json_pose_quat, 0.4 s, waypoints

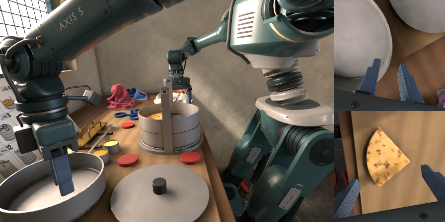R 338 -186 84, 0 0 -100, 97 25 0, 100. L 541 396 104, 0 0 -100, -70 71 0, 30. Base. Camera 333 678 306, 6 -96 -28, -100 -5 -6
{"right": {"position": [0.338, -0.186, 0.084], "rotation": [0.002, 0.612, 0.791, 0.000], "gripper": 0.100}, "left": {"position": [0.541, 0.396, 0.104], "rotation": [0.001, -0.378, 0.926, -0.002], "gripper": 0.030}, "base": [0.000, 0.000, 0.000]}

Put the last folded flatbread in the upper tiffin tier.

{"right": {"position": [0.338, -0.184, 0.071], "rotation": [0.002, 0.610, 0.792, 0.001]}}
